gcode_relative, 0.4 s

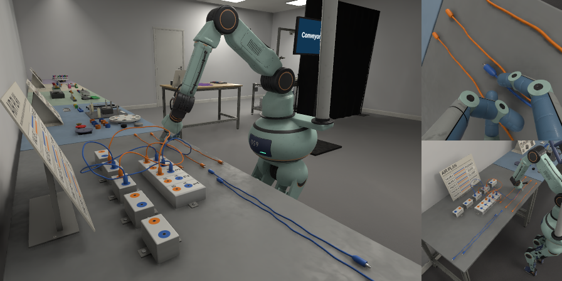R 447 -235 47, 5 -66 -75, -6 75 -66, 26, tips 0 29 102, 15 8 146, -15 9 146. Base. Camera 904 837 390, -53 -80 -30, -83 55 1

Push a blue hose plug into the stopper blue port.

G91 G1 X6.6 Y-35.1 Z-11.1 A0.1 B0.1 C3.2 S25.9
